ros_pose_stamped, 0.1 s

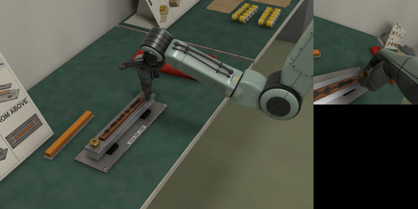R 619 144 921, 0 -1 -100, 86 -51 1, 11, tips 20 35 148, 21 76 150, 8 54 76, -13 51 67. Camera -263 871 1737, 60 -52 -61, -68 -74 -4
pose: {position: {x: 0.6192, y: 0.1443, z: 0.9206}, orientation: {x: 0.869, y: 0.494, z: -0.002, w: 0.005}}
gripper: {position: 0.0111}
thumb: {thumb_x: 0.0197, thumb_y: 0.0347, thumb_z: 0.1480}
index: {index_x: 0.0209, index_y: 0.0759, index_z: 0.1495}
middle: {middle_x: 0.0080, middle_y: 0.0539, middle_z: 0.0760}
ring: {ring_x: -0.0133, ring_y: 0.0514, ring_z: 0.0674}

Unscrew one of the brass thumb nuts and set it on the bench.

pose: {position: {x: 0.6192, y: 0.1443, z: 0.9203}, orientation: {x: 0.839, y: 0.543, z: -0.004, w: 0.001}}
gripper: {position: 0.0000}
thumb: {thumb_x: 0.0208, thumb_y: 0.0486, thumb_z: 0.1440}
index: {index_x: 0.0227, index_y: 0.0639, index_z: 0.1464}
middle: {middle_x: 0.0080, middle_y: 0.0539, middle_z: 0.0761}
ring: {ring_x: -0.0133, ring_y: 0.0512, ring_z: 0.0674}
